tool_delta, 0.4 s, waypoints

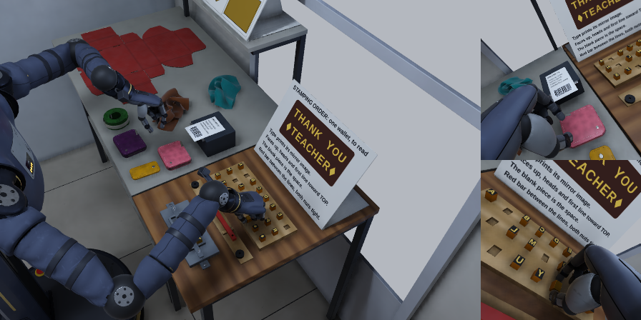R 25 1029 733, 4 100 2, 87 -4 50, 6, tips 15 31 125, 16 61 126, 6 44 74, -10 40 66, -22 39 59. L -264 919 1000, 12 97 -21, -87 0 -50, 11, tips 15 -28 124, 15 -65 125, 6 -44 74, -10 -40 66, -22 -39 59. Camera 1061, 0 73 68, 100 0 0

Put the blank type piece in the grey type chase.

R500500492501501501494t501509497i501490497m500499498r500500500l500500499 L500499500500500500501t500500500i500499500m500500500r500500499l500500500
